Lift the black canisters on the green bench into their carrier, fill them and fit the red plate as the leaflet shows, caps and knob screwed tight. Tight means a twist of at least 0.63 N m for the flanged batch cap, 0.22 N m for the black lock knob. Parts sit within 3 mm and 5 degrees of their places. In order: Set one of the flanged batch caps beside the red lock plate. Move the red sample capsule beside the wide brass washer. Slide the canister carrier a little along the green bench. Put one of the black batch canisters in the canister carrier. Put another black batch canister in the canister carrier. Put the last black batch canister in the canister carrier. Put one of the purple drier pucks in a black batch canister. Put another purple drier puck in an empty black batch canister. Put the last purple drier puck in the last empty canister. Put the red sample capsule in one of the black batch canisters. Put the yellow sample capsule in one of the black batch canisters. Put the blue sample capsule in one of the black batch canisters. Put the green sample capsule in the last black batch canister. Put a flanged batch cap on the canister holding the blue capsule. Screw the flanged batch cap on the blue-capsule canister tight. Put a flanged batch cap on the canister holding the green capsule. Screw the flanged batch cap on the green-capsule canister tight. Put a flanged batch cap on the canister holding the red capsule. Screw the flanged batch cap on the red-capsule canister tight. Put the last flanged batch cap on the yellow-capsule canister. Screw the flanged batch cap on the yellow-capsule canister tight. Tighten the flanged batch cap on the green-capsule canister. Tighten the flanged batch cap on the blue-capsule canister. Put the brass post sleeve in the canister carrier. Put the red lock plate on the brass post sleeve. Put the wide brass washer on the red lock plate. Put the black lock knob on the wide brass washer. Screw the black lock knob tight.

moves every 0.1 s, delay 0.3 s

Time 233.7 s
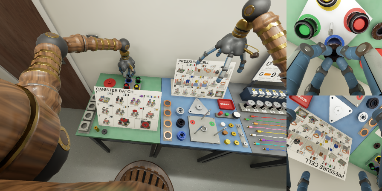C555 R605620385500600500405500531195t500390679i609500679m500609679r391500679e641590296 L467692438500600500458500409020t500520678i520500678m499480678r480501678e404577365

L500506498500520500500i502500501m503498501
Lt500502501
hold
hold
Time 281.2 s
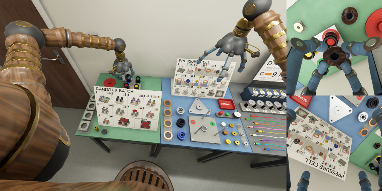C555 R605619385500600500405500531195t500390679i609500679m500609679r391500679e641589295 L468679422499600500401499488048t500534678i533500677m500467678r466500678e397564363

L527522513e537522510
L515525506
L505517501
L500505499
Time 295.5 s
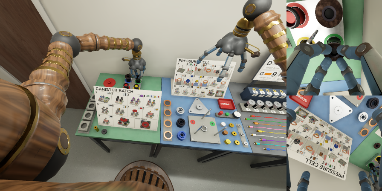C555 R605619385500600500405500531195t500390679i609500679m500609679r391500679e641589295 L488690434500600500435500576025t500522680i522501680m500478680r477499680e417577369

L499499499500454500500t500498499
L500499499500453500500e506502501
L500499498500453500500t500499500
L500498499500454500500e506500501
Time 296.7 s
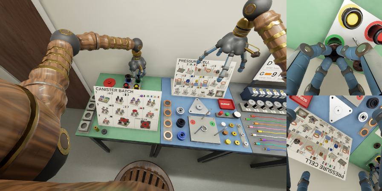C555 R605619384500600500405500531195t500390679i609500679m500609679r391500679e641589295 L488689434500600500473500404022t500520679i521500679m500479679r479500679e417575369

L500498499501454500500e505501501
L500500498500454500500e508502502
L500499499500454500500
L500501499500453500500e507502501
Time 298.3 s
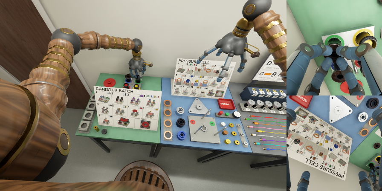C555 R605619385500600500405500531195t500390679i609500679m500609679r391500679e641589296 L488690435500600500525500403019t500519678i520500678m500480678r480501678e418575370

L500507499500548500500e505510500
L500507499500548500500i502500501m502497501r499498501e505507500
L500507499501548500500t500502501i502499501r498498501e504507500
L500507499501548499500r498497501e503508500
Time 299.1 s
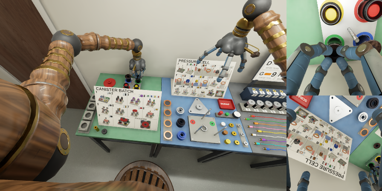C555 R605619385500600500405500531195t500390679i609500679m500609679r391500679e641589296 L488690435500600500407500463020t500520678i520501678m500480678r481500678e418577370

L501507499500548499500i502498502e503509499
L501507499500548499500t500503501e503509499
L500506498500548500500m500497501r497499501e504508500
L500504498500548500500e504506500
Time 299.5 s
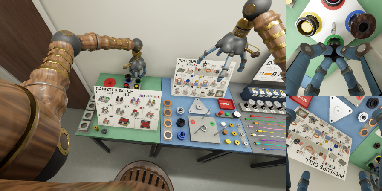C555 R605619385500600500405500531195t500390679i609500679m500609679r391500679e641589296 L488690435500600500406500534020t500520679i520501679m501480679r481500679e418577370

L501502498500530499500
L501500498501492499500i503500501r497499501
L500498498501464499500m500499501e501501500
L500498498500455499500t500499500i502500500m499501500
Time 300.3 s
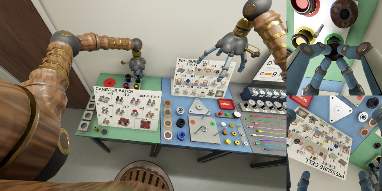C555 R605619385500600500405500531195t500390679i609500679m500609679r391500679e641589295 L488690434500600500413500549024t500522680i522499680m500478680r478498680e417577369

L500498499500454500500e507502502
L500499498500459500500
L500499499500477500500
hold
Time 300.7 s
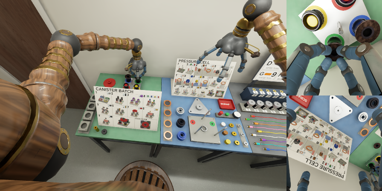C555 R605619385500600500405500531195t500390679i609500679m500609679r391500679e641589295 L488690434500600500402500479022t500520679i521499679m500479679r479500679e417576369

hold
L500499498500481500500e506501501
L500499499500460500500
L500499499501454500500e505502501
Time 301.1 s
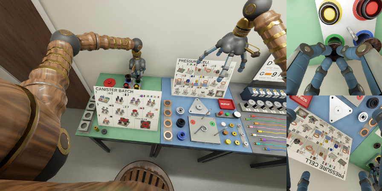C555 R605619384500600500405500531195t500390679i609500679m500609679r391500679e641589295 L488690434500600500413500451021t500520679i521499679m500479679r479500679e417576369

L500499499500454500500e506500501
L500499499500454500500
L500499499500453500500e506503501
L500500498500453500500
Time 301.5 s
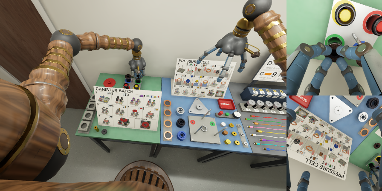C555 R605619384500600500405500531195t500390679i609500679m500609679r391500679e641589295 L488690434500600500453500412021t500520679i521499679m500479679r479500679e417575369

L500499498500454500500e506500501
L500499498500454500500
L500498499501454500500e507501502
L500499499501454500500
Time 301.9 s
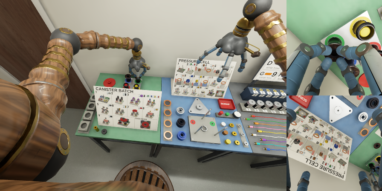C555 R605619384500600500405500531195t500390679i609500679m500609679r391500679e641589295 L488690434500600500524500403021t500520679i521499679m500479679r479500679e418574369

L500500499500454500500e507502501
L499503498500453500500
L500504499500465500500e508503501
L500505498500502500500e506506500
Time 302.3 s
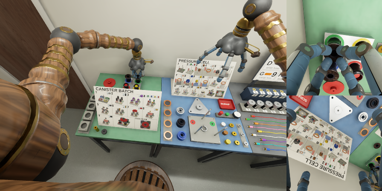C555 R605619385500600500405500531195t500390679i609500679m500609679r391500679e641589295 L488690434500600500582500443021t500520679i521499679m500479679r479500679e419573370

L500506498500534500500e505510500
L499507498500546500500t500501501i501501501r500500501e504511500
L499507498500548500500m501499501e504510500
L499507498500548500500e504510500
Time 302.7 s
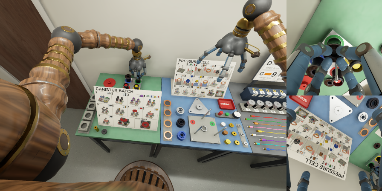C555 R605619385500600500405500531195t500390679i609500679m500609679r391500679e641590296 L488691435500600500593500463020t500519678i520499678m499480678r480500678e419574370

L499507499500548500500t500502501m502499501r499500501e506510501
L500507499500548500500i502502501e505510500
L500507499500548500500m502498501e505509500
L499507498500548500500r499499501e504510500
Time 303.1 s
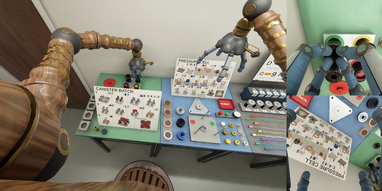C555 R605619385500600500405500531195t500390679i609500679m500609679r391500679e641589296 L488690435500600500546500411019t500519678i519499679m499481679r480500679e419575370

L500507498500548500500e503509499
L500507498500548500500t500502501i503501501r498498501e503510499
L500507499500548500500m501497501e505510500
L500507499500548500500e505509500
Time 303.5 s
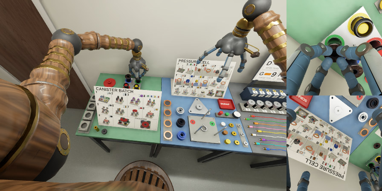C555 R605619385500600500405500531195t500390679i609500679m500609679r391500679e641589296 L488691435500600500475500403020t500520679i519500679m500481679r481501679e418576370

L500507498500548499500r498497501e504507500
L500507498500548499500m501496501r497497501
L500507499500548499500t500502502i503501502
L501507499500548499500m501496502e503509499
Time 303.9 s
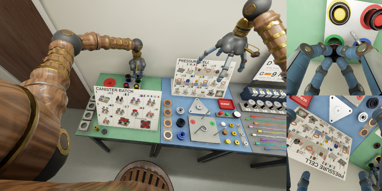C555 R605619385500600500405500531195t500390679i609500679m500609679r391500679e641589296 L488690435499600500417499444020t500520679i520500678m500481678r481501678e418576370

L501507498501548499500i503500502e503507500
L501507498501548499500m499498501e503507500
L501507498500548499500m499498501r498500501e504508500
L501506498500548500500r499500501e506509501
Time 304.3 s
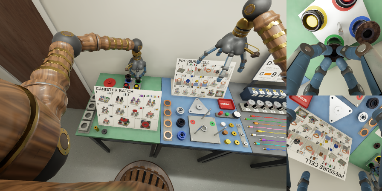C555 R605619385500600500405500531195t500390679i609500679m500609679r391500679e641589296 L488690435500600500401500513022t500520679i520501679m501479679r479499679e418577370

L501504498500548500500m499499501e504508500
L501502498499536499500i503500501r499501501e502506499
L500500498500500499500i503500501m499499501
L500498498500468499500e502501500
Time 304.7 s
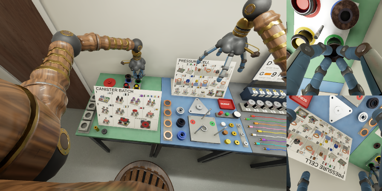C555 R605619385500600500405500531195t500390679i609500679m500609679r391500679e641589296 L488690435499600500434499575021t500520679i520500679m501479679r479499679e418577370

L499498497500456499500t500502500
L499498498500453500500i499500500m500501500r501500500e504502500
L499499498500453500500t500499499i498500499m500502499r501500499
L500499499500454500500t500498499e508501502
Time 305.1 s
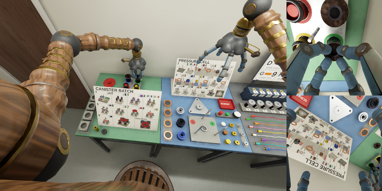C555 R605619385500600500405500531195t500390679i609500679m500609679r391500679e641589295 L488690434500600500425500566024t500522680i523500680m500478680r479500680e417577369

L500500499500454500500i498500499
L501498499500453500500e506502501
L500499499500453500500
L500499499500454500500e508501502
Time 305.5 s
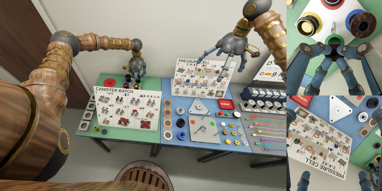C555 R605619385500600500405500531195t500390679i609500679m500609679r391500679e641589295 L488690434500600500400500500022t500521679i521500679m500479679r480500679e417576369

L499499498500454500500
L500498499500454500500e506501501
L500499499500454500500
L500499499500454500500e506502501
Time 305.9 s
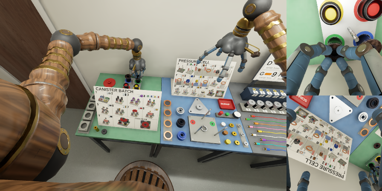C555 R605619384500600500405500531195t500390679i609500679m500609679r391500679e641589295 L488690434500600500425500434021t500521679i520500679m500480679r480500679e417575369

L500500498500453500500
L500499498501453500500e505502501
L500499498501454500500e507500502
L500499499500455500500
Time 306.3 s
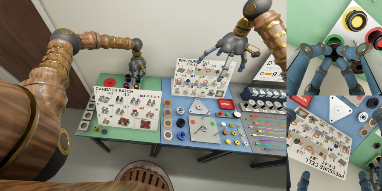C555 R605619384500600500405500531195t500390679i609500679m500609679r391500679e641589295 L488690434500600500488500401021t500521679i520500679m500480679r480500679e418574369

L500499499500470499500
L500499499500489500500
hold
hold
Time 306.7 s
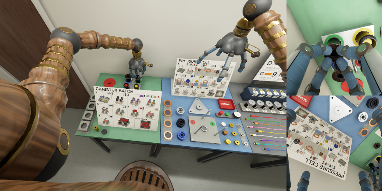C555 R605619385500600500405500531195t500390679i609500679m500609679r391500679e641589295 L488690434500600500553500415021t500521679i520500679m500480679r480500679e418574369

L500499498500481500500e506500501
L500499498500460500500
L500500499501454500500e506501501
L499503499501454500500
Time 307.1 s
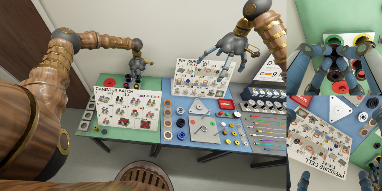C555 R605619384500600500405500531195t500390679i609500679m500609679r391500679e641589295 L488690434499600500560500420021t500521679i520500679m500480679r480500679e419573370

L500504499500472500500
L500505499500509500500e502518498
L499506498500537500500e501519498
L499507498500547500500i501500501r500500501e503513499
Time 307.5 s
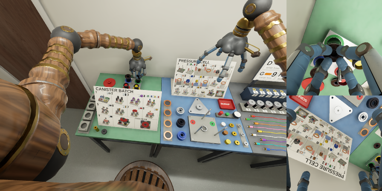C555 R605619385500600500405500531195t500390679i609500679m500609679r391500679e641589295 L488690434500600500597500475020t500520678i520501679m500480679r480499679e419573370

L499507498500548500500t500502501m501499501e506509501
L499507499500548500500i502500501e505509500
L499507499500548500500r499500501e506509501
L499507499500548500500m502498501e506509501
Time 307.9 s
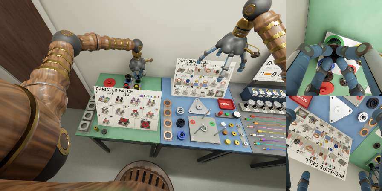C555 R605619385500600500405500531195t500390679i609500679m500609679r391500679e641589296 L488691435500600500571500430019t500519678i519500678m499481678r480500678e418577370

L499507499500548500500r498499501e506509501
L500507499500548500500i503500501m502497501e504509499
L500507499500548500500t500502501e504509499
L499507499500548500500t500502502i503500502e505508500
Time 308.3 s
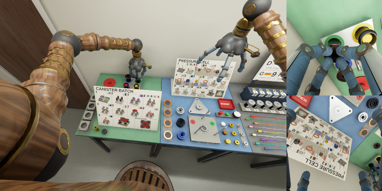C555 R605619385500600500405500531195t500390679i609500679m500609679r391500679e641589296 L488691435500600500507500400019t500520678i519500678m499481678r481501678e418577370

L499507499500548500500m501497502r497497502e505507500
L499507499501548499500i503500502e504508501
L500507499501548499500m501497502e503508500
L500507499500547500500i504500501e505509500
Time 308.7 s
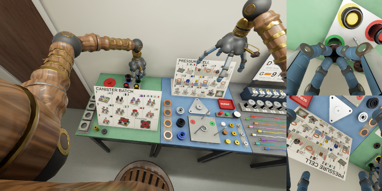C555 R605619385500600500405500531195t500390679i609500679m500609679r391500679e641589296 L488691435500600500439499421020t500520679i519500678m500480678r481501678e418578370

L500507499500547500500t500503501e505509500
L500507499500548499500e504508500
L500507499500548499500m500496501e504508500
L500507499500548499500m499496501e503508499
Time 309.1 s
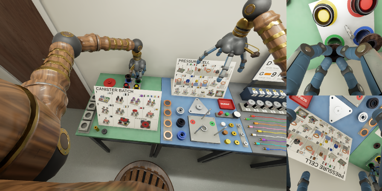C555 R605619385500600500405500531195t500390679i609500679m500609679r391500679e641589296 L488691435499600500402499480020t500520679i520500679m501480679r480500679e418578370

L500507498500548499500r496498501e504508500
L500506498500548499500i501500502m498497502e505507501
L501504499500548499500t500502502e504506500
L501502499500530499500r497499502
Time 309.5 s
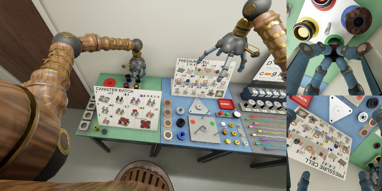C555 R605619385500600500405500531195t500390679i609500679m500609679r391500679e641589296 L488691435500600500414500550021t500520679i521500679m501479679r481500679e418579369

L500500499500492500500i501501501r499500501
L500498498501464500500r501501500e502502500
L499498498501455499500t500501500r501502499
L499499498500453499500t500500499i499500499m500500499r502502499e504502501
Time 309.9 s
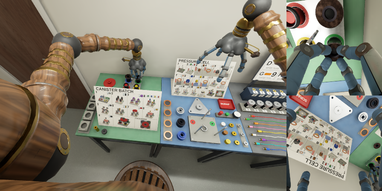C555 R605619385500600500405500531195t500390679i609500679m500609679r391500679e641589296 L488690434500600499447500585023t500521680i522500680m500478680r478498680e417579369

L500499498500453500500t500499499m500502499
L500498499500454500500t500498499i499500499m500502499r501500500e507502502
L500499499500454500500
L500499499500453500500e506503501
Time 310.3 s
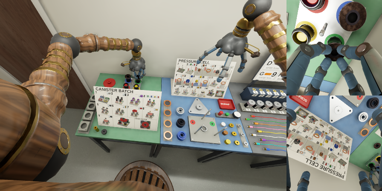C555 R605619384500600500405500531195t500390679i609500679m500609679r391500679e641589295 L488690434500600500405500532024t500522680i521500680m500478680r479500679e417578369

L500500499500453500500
L499499499500454500500e506502501
L500499498500454500500
L500499499500454500500e506502501
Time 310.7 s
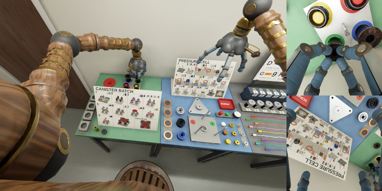C555 R605619385500600500405500531195t500390679i609500679m500609679r391500679e641589295 L488690434500600500408500461021t500520679i520500679m500479679r480500679e417577369

L500500498500454500500
L500499499500453500500e506502501
L499499499500453500500
L499499499500454500500e506502501
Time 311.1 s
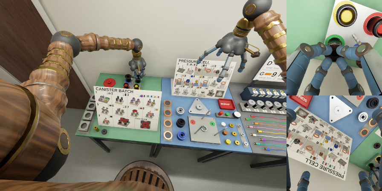C555 R605619384500600500405500531195t500390679i609500679m500609679r391500679e641589295 L488690434500600500456500410021t500520679i520500679m500479679r480500679e417577369

L500499498500454500500
L500498499501454500500e505502501
L500499499501454500500e507501502
L500499499500454500500
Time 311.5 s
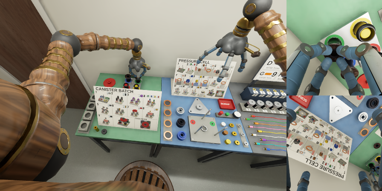C555 R605619384500600500405500531195t500390679i609500679m500609679r391500679e641589295 L488690434500600500527500404021t500520679i520500679m500479679r480500679e417576369

L500500499500453500500e505503500
L500503498500453500500
L500504498500472500500
L500505498500510500500t500501500e508504501
